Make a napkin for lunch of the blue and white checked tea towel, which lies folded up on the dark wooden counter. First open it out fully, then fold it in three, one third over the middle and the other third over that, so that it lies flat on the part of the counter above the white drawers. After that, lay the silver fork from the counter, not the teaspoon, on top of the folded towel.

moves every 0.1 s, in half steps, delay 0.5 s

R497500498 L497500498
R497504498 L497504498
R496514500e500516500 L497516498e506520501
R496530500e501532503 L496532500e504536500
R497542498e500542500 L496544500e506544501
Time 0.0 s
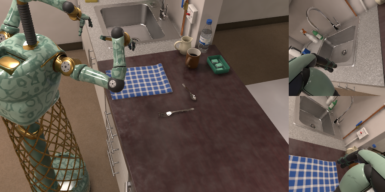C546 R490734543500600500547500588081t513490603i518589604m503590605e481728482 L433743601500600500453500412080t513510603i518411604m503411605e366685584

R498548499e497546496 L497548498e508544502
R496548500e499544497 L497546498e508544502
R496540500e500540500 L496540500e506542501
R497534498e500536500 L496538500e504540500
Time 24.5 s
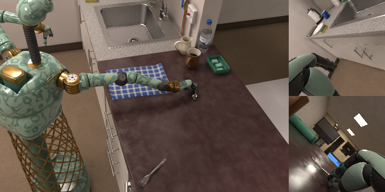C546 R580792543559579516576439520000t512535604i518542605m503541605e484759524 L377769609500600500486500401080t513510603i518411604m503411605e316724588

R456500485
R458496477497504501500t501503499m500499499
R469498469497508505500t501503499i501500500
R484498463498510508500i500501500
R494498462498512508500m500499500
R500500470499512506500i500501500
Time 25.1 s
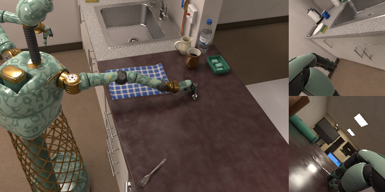C546 R578792542559579516576438520000t511535604i518540605m503541605e482754531 L377769609500600500486500401080t513510603i518411604m503411605e316724588

R506498485500506504500
R513498493
R517500498
R519500499
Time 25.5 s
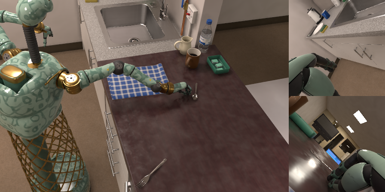C546 R573792535557581511580442516000t511534604i518540605m503541605e480749533 L377769609500600500486500401080t513510603i518411604m503411605e316724588

R517498498t500503499
R511498497
hold
hold
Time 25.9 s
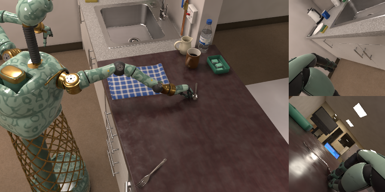C546 R575792532555583509582444513000t511534604i518540605m503541605e483750529 L377769609500600500486500401080t513510603i518411604m503411605e316724588

Rt500502499
hold
hold
R492498498
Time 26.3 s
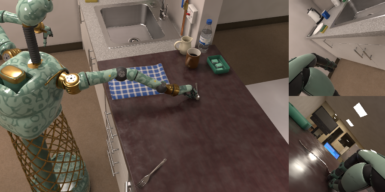C546 R579792532555583509582444513000t511534604i518540605m503541605e484752524 L377769609500600500485500401080t513510603i518411604m503411605e316724588

R490498497500502500500
hold
hold
R474480501498496503500
R452460503497492510500i501502500m500500499
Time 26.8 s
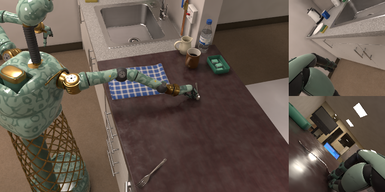C546 R579792532555583509582444513000t511534603i518540605m503541605e484752524 L377769609500600500486500401080t513510603i518411604m503411605e316724588

R432450510496490516500t500493501i502511503m500509502e467412527
R416452519495490520500t500475502i503528504m499522503e456408521
R406458525494490524500t501464501i500541501m500536501e448408510
R404466529493490526500t501469499i500529499
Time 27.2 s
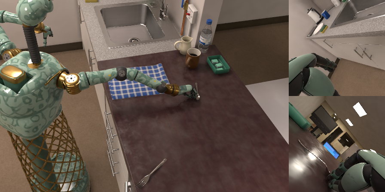C546 R578791532555583509582445513000t511534604i518540605m503541605e483748527 L377769609500600500486500401080t513510603i518411604m503411605e316724588

R405472531493492528500t501482498i497518497
R405476534493492528500i498507498m500508499
R405484534494492524500t500498500i499505498m500504499
R406498537494492522500i500504498
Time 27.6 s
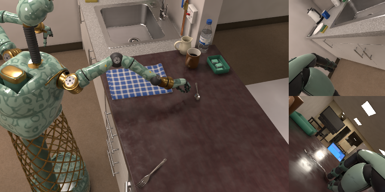C546 R563781535543590510587456520022t511521605i521557609m503555607e473728532 L377769609500600500486500401080t513510603i518411604m503411605e316725588

R406514541493492521500i500503498
R408526545494494519500t501501500i500503498
R410530546495494518500i500503498
R412530542495494518500i500503498
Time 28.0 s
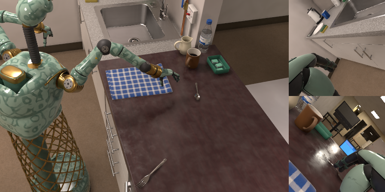C546 R542775543524597507593475528068t512497604i518578607m503579606e460713530 L377769609500600500486500401080t513510603i518411604m503411605e316724588

R425528536496494516500i500503498
R441522527495496513500i500503498
R467514514i500504498
R489506503i500504498
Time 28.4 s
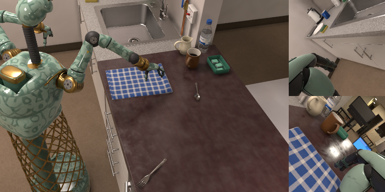C546 R522779553510599503594489533069t512497604i518577607m503581605e447712540 L377769610500600500486500401080t513510603i518411604m503411605e316724588

Ri500504498
Ri500504498
Ri500503498
Ri500503498
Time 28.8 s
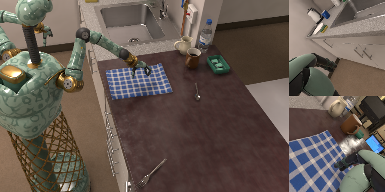C546 R507783560501600499593499537068t513498604i518577608m503581605e438714546 L376769610500600500486500401080t513510603i518411604m503411605e316724588

R501500498i500503498
R504502497i500504498e511498497
Ri500504498e511498497
Ri500504498
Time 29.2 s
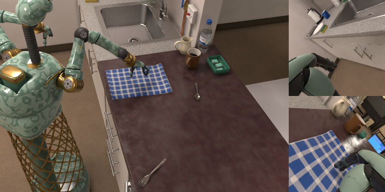C546 R507784560500600500593500537068t513498604i517577607m503581605e438714546 L376769609500600500486500401080t513510603i518411604m503411605e316724588

Ri501504498
Ri501504498
R499502497i501504498
R499516497i500503498
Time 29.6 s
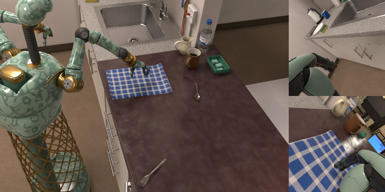C546 R507784560500600500593500537068t513498604i517577607m503581605e440713545 L376769610500600500486500401080t513510603i518411604m503411605e316724588

R500530496i500503498
R500534496i500503498
R499530497i500504498
R497518496i500504498
R497506496i500504498
Ri500504498
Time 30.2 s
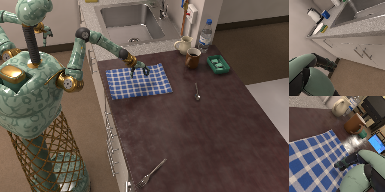C546 R507786560500600500593500537068t513498604i518577607m503581605e442713545 L376769610500600500486500401080t513510603i518411604m503411605e316724588

Ri500504497
hold
R500504496i500502498
R500506496
